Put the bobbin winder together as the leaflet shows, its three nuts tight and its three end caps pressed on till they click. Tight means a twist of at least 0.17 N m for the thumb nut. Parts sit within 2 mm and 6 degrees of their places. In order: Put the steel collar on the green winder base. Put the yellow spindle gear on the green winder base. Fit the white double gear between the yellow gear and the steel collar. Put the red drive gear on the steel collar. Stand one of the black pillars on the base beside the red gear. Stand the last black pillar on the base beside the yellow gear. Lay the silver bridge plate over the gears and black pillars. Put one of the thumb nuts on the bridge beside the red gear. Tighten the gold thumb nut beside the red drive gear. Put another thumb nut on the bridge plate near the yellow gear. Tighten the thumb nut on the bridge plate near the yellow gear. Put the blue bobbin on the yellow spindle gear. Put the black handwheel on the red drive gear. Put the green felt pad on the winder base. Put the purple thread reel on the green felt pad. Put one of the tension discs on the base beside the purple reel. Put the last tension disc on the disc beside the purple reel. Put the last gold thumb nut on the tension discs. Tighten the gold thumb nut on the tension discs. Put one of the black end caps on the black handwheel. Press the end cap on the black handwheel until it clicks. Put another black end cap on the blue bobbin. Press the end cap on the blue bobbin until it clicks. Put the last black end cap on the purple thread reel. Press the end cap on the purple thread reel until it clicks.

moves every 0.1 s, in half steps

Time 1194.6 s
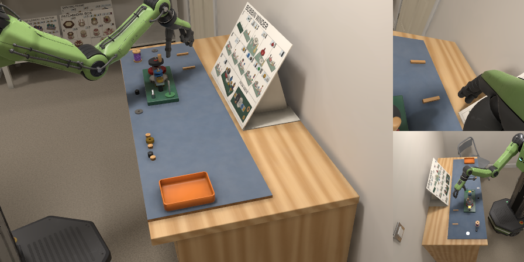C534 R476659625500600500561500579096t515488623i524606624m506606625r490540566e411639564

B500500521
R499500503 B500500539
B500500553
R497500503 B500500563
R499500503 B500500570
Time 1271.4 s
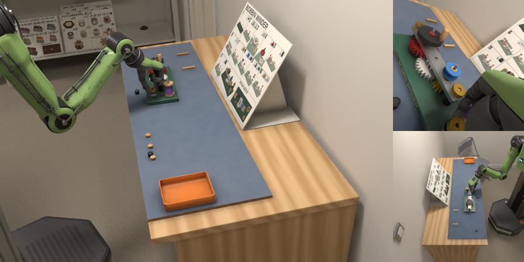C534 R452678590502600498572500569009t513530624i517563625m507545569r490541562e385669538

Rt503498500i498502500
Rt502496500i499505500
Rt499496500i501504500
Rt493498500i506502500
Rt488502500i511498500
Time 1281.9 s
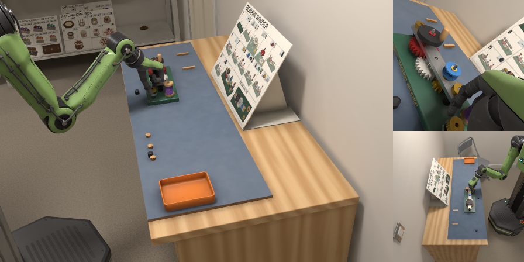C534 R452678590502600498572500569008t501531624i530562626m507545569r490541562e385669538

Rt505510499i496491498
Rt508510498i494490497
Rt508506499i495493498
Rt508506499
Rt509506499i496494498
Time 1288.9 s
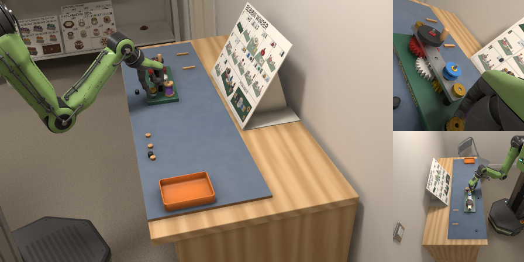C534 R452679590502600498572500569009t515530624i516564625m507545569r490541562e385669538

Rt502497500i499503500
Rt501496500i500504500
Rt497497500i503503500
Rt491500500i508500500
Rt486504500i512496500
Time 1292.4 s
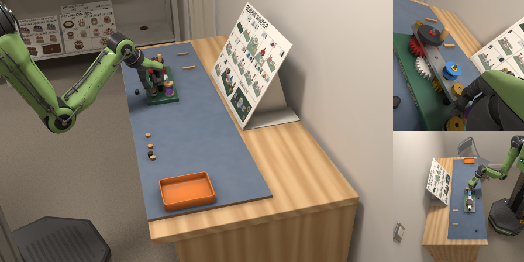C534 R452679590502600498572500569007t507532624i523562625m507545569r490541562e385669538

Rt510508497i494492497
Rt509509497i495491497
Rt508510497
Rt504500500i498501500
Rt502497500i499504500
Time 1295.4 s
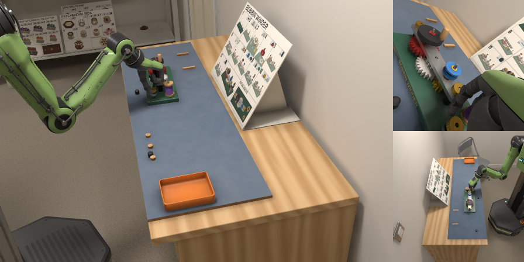C534 R452679590502600498572500569009t502530624i529563626m507545569r490541562e385669538

Rt500509499i501492499
Rt506510499i495490498
Rt508510498i494490497
Rt508506500i495493498
Rt508505499
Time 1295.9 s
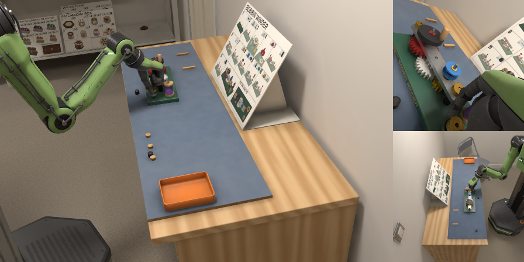C534 R452679590502600498572500569002t503535624i527559626m507545569r490541562e385669537

Rt509505499i496494497
Rt510506498i495494497
Rt511506498i494494497
Rt511507498i494493497
Rt511508497i495492497
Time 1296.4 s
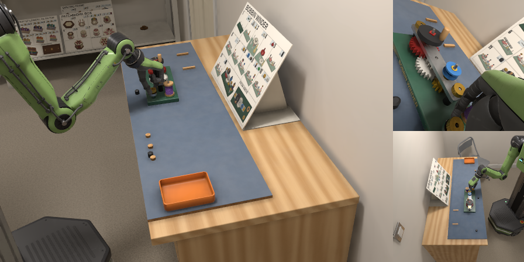C534 R452679590502600498572500569008t510531624i520563625m507545569r490541562e385669538

Rt510510497i496491497
hold
Rt503499500i498501500
Rt501496500i499504500
Rt500496500i500504500
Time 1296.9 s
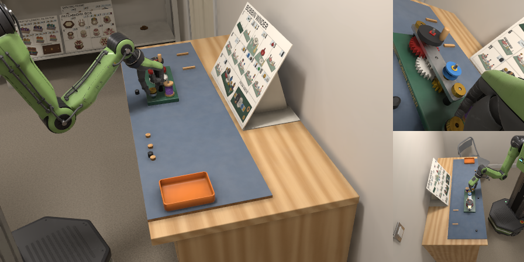C534 R452679590502600498572500569013t516527624i515566625m507545569r490541562e385669538

Rt495498500i505502500
Rt489501500i510499500
Rt486505500i513495500
Rt490507500i510493500
Rt497508499i504493499
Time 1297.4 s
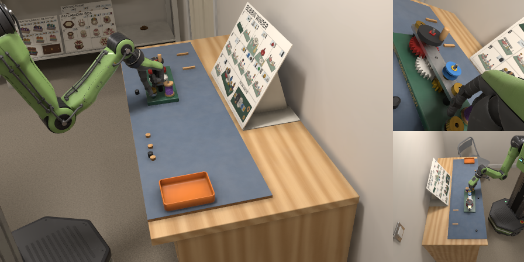C534 R452679590502600498572500569007t501531624i530562626m507545569r490541562e385669538

Rt504510499i497491498
Rt507510499i494490498
Rt508507499i495493498
Rt508506499
Rt509506499i496494497
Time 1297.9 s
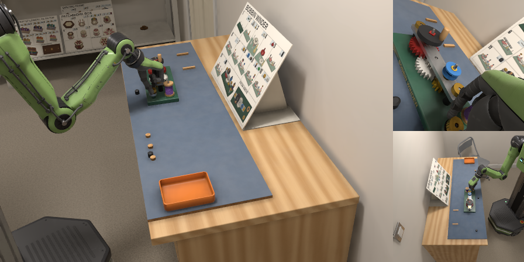C534 R452679590502600498572500569002t504535624i527559625m507545569r490541562e385669538

Ri495494497
Rt510506498i494494497
Rt511507497i494493497
Rt511508497i494492497
Rt510509497
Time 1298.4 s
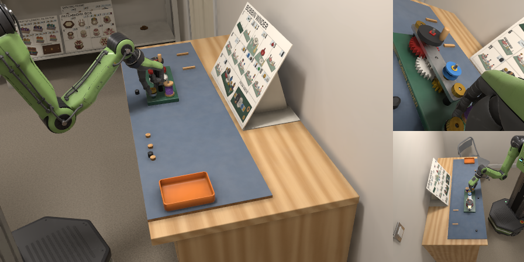C534 R452679590502600498572500569009t511530624i518563625m507545569r490541562e385669538

Rt509510497i497491497
Rt504500500i497501500
Rt503497500i499503500
Rt501496500i500504500
Rt497497500i503503500
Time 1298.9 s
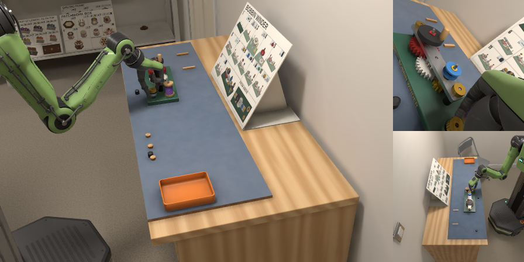C534 R452679590502600498572500569014t516527624i516567625m507545569r490541562e385669538

Rt491500500i508500500
Rt487504500i513496500
Rt487507500i512494500
Rt493507500i506493500
Rt501509500i499492499
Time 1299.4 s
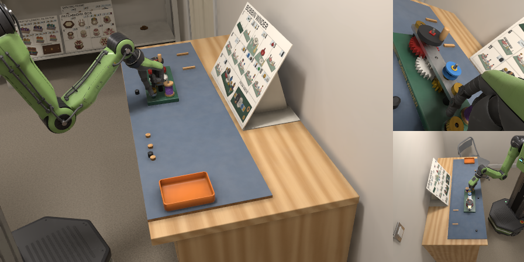C534 R452679590502600498572500569005t500533624i530561625m507545569r490541562e385669537

Rt507510499i495490498
Rt508510498i495490497
Rt509506499i496493498
Ri496494498
Rt509505498i494494497
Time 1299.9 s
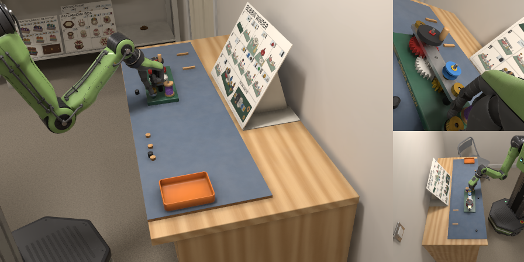C534 R452679590502600498572500569002t504535624i527559626m507545569r490541562e385669537

Rt510506498i494494497
Rt511506498i494494497
Rt511508498i495493497
Rt511509497i495492497
Ri496491497
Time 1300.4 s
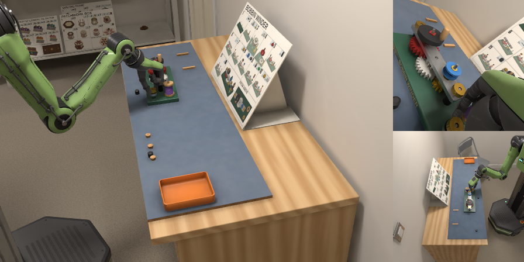C534 R452679590502600498572500569009t512530624i518563625m507545569r490541562e385669538

Rt508510497
Rt503498500i498502500
Rt501496500i499505500
Rt499496500i501504500
R500500500t493498500i506502500
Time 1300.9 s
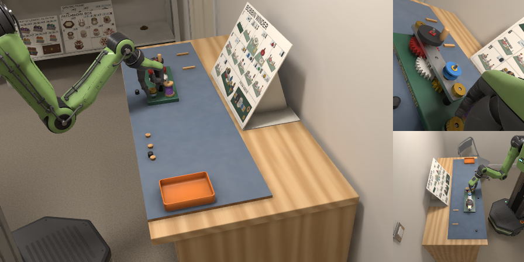C534 R452679590502600498572500569015t515526624i516568625m507545569r490541562e385669538

Rt488502500i511498500
Rt486506500i513494500
Rt491508500i509493500
Rt498508499i502492499
Rt505510499i496490498
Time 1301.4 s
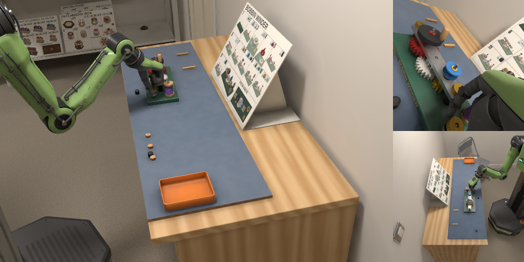C534 R452679590502600498572500569002t501535624i529559625m507545569r490541562e385669537

Rt508510498i494490497
Rt509506500i496493498
Ri496493498
Rt508506499i496494498
Rt509506499
Ri496494497
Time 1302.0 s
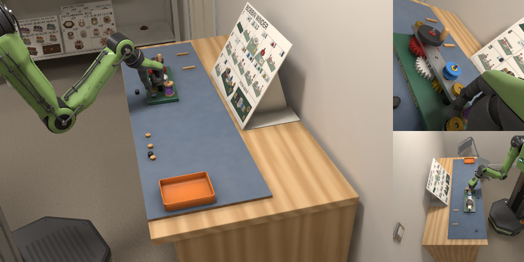C534 R452679590502600498572500569003t504534624i526560626m507545569r490541562e385669538

Rt509506498i496493497
Rt509507498i496493497
Rt509507498i496493497
hold
Rt502499500i500501500
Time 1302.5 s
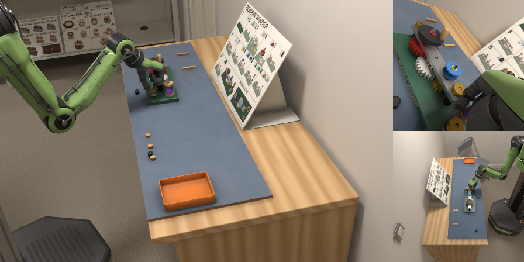C534 R452679590502600498572500569007t508531624i522562625m507545569r490541562e385669538

Rt499497500i502504500
Rt498496500
Rt497498500i503502500
Rt495501500i505499500
Rt493504500i506496500
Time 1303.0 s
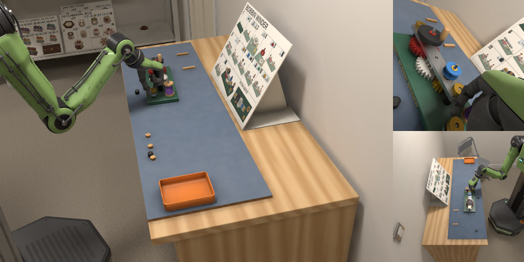C534 R452679590502600498572500569012t505528624i526565625m507545569r490541562e385669538

Rt494505500i505495500
Rt499506500i501495500
Rt505508499i497492498
Rt508510499i494490498
Rt509507499
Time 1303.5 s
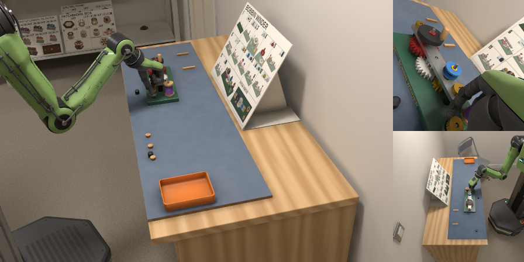C534 R452679590502600498572500569001t502536624i528558625m507545569r490541562e385669537

Ri496494498
hold
Rt507506499
hold
Ri497494498
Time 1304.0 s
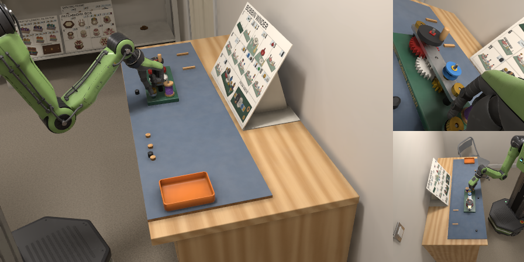C534 R452679590502600498572500569002t504534624i527558625m507545569r490541562e385669538

Rt507507499
hold
hold
Rt505509498i498492497
Rt502505499i500496498
Rt498499500i503501500
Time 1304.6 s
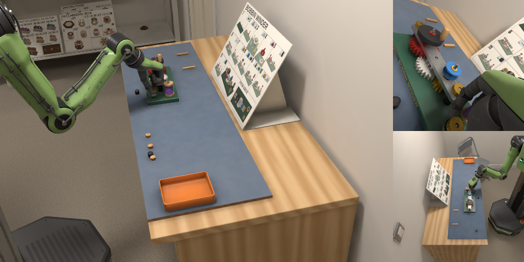C534 R452679590502600498572500569003t504534624i527559625m507545569r490541562e385669538

Rt497497500i504504500
Rt499496500i500505500
Rt505494500i495506500
Rt511494500i490506500
Rt512495500i488504500
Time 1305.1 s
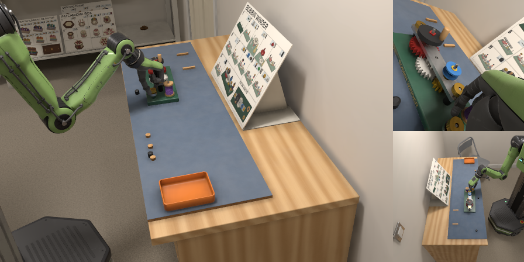C534 R452679590502600498572500569014t510527624i521567625m507545569r490541562e385669538

Rt499501500i501499500
Rt501500500i498500500m500499504r500499503
Rt503499500i497501500m499499505r500499504
Rt505503500i494502500r500499504
Rt502505500i497497500
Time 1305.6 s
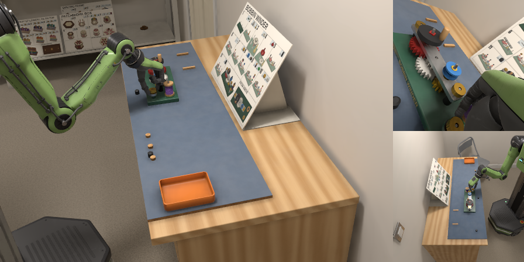C534 R452679590502600498572500569013t515528624i515569625m506544574r490540566e385669537

Rt501505500i499496500
Rt500499500i500495500
Rt500499500i500495500
Rt500501500i500499500
Rt501507498i501494498m500500499r500500499
Rt502513497i502489497m500500497r500500497
Rt501515496i502486496
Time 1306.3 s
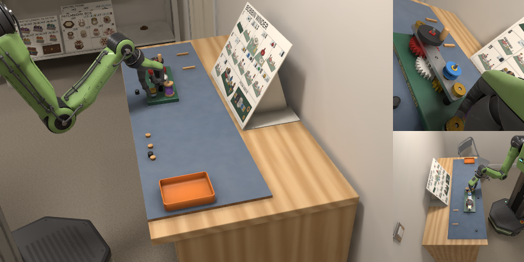C534 R452679590502600498572500569008t515530624i516563625m506544572r490540564e385669537

Rm500500497r500500497
Rt501514496i502486495m500500497r500500497
Rm500500497
Rm500500497r500500497
hold
Rm500500497r500501497
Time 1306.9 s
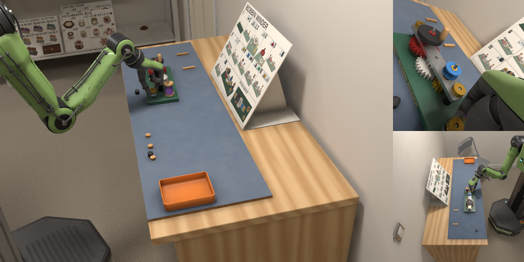C534 R452679590502600498572500569008t515530624i515563625m506544567r490540560e385669537

hold
Rm500500497r500501498
hold
hold
Rm500501499r500501499
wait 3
Rt501511497i502489497m500500501r500500501
Rt500498500i500502500m500500502r500499502
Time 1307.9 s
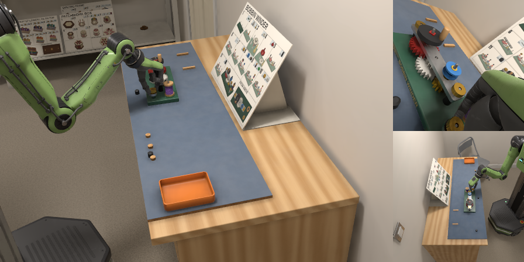C534 R452679590502600498572500569009t515530624i516563625m506545563r490542557e385669537

Rt499495500i500505500m500500503
Rt495497500i504503500r500499502
Rt490500500i510499500m500500502r500500502
Rt487505500i513495500m500500502r500500502
Rt489507500i511493500r500500502
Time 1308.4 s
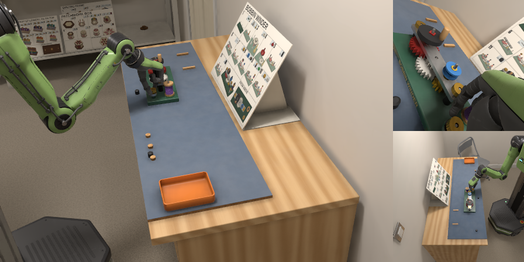C534 R452679590502600498572500569010t503529624i528563625m506545567r490541560e385669537

Rt497509500i503492499m500500502
Rt506512499i496489497r500500501
Rt511514498i492486495r500500501
Rt513509499i494489497
Ri495490497
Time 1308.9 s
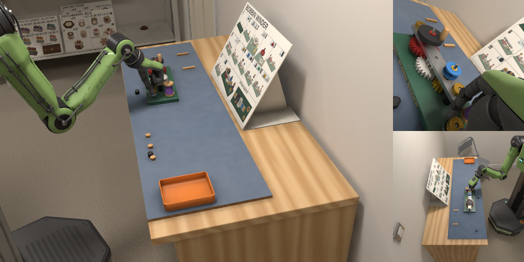C534 R452679590502600498572500569001t503536625i527558625m506545569r490541562e385669537

Rt513509498i495490496
Rt513510497i494489495m500500501
Rt513511496i494489494
Rt513513495i494488494r500500501
Rt513514495i495487495
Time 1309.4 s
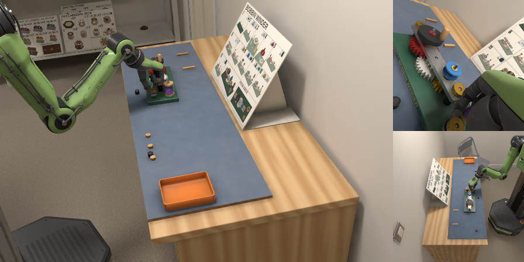C534 R452679590502600498572500569007t509531624i521561625m506545570r490541562e385669538

Rt512516495i496486495
hold
Rt504500500i498501500
Rt502497500i499503500
Rt501496500i499504500
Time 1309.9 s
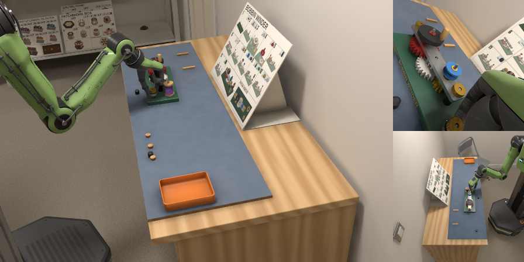C534 R452679590502600498572500569012t516528625i515565625m506545570r490541562e385669538

Rt498497499i502503499
Rt492500500i508500500
Rt486504500i512496500
Rt486507500i513493500
Rt493508499i507493499
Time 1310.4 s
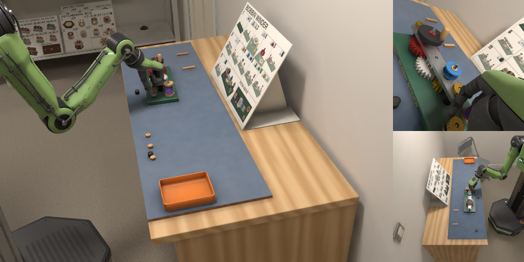C534 R452679590502600498572500569008t500531625i529562625m506545570r490541562e385669538

Rt503511499i499490498
Rt510514498i493487496
Rt511514498i492486496
Rt512509499i494489497
Rt513509498i495489496
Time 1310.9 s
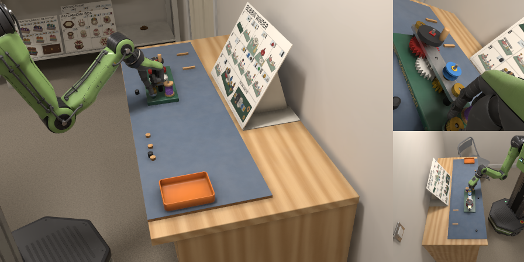C534 R452679590502600498572500569002t503535625i526558626m506545570r490541562e385669538

Ri495489495
Rt513511497i494489495
Rt513513496i494488494
Rt513514495
Rt512516495i496486495
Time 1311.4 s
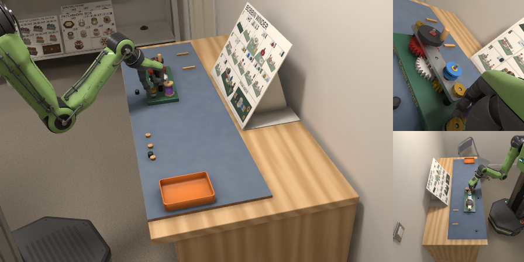C534 R452679590502600498572500569008t510531625i519562625m506545570r490541562e385669538

Rt511517495i498485495
hold
Rt502499499i499502500
Rt501496499i499504500
Rt500496499i500504499
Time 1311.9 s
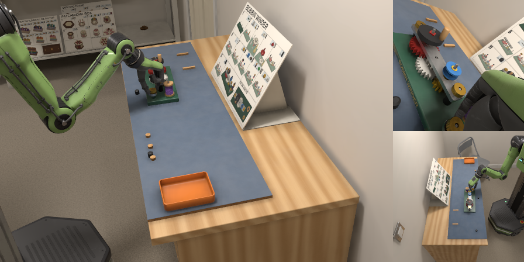C534 R452679590502600498572500569013t516528624i515566625m506545570r490541562e385669538

Rt494498500i505502500
Rt488502500i511498500
Rt485506500i513494500
Rt490508500i510492500
Rt498510500i502491499
